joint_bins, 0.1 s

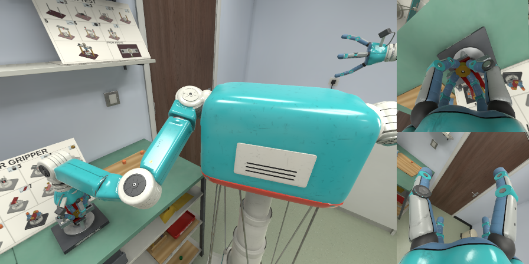R joints 43 56 20 120 -64 74 -90, 363 -235 620, 31 94 -14, 94 -33 -8, 126, tips 0 -73 123, 72 0 123, 0 72 123, -72 0 123. L joints -58 11 80 93 -122 97 87, -271 612 117, 0 0 -100, -100 10 0, 22, tips 0 17 123, 17 0 123, 0 -18 122, -18 0 123. Torso joints 588. Base. Camera -559 65 668, 85 28 -45, 31 -95 1

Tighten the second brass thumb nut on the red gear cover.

127 128 128 128 128 128 128 255 128 128 128 128 128 128 128 128 128 128 128 128 128 128 128 128 128 128 85 13 128 128 128 128 128 128 128 128 128 128 128 128 129 128 128 128
